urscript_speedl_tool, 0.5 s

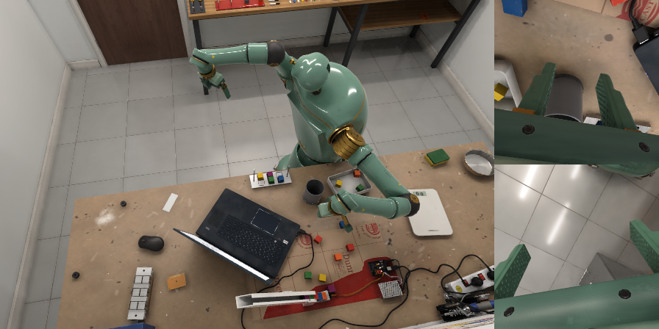R -130 1013 1030, 25 96 13, 76 -12 -64, 110. L 323 1155 484, -5 98 20, -98 -2 -18, 46. Base. Camera 2036, 0 85 53, 100 0 0

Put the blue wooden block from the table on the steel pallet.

speedl(in_tool([0.000, 0.000, 0.000, 0.00, 0.00, 0.00]), a=5) # right
rq_move(0) # right
speedl(in_tool([0.050, -0.167, 0.055, -0.01, -0.01, -0.03]), a=5) # left
rq_move(149) # left
set_base([0.000, 0.000, 0.000])
